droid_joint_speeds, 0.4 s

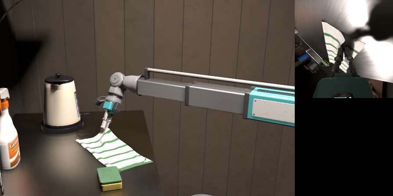R joints 80 196 192 34 -89 10, 306 -839 957, 56 8 -83, -83 4 -56, 2. Torso joints 618. Camera 1208 135 1486, -73 -61 -30, -64 77 0

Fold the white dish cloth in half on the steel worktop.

[0.00, -0.010, -0.010, -0.13, 0.09, -0.47, 0.92, -0.001]
